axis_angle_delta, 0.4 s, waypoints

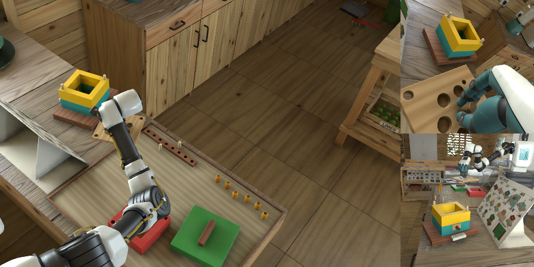R 528 -533 240, 3 -2 -100, 97 -25 4, 7, tips 14 34 124, 23 53 125, 6 58 126, -10 43 56, -22 42 51. Base. Camera -409 -83 1288, 52 -46 -72, -58 -81 10

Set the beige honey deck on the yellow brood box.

position: 1.2 -2.9 -0.3; rotation: -0.14 0.04 -0.99 5.0; gripper: 0.0; thumb: 0.1 1.3 -0.4; index: -0.1 -0.4 -0.2; middle: -0.1 -0.8 -0.4; ring: 0.0 0.0 0.0; little: 0.1 -0.1 0.1
base: 0.0 0.0 0.0
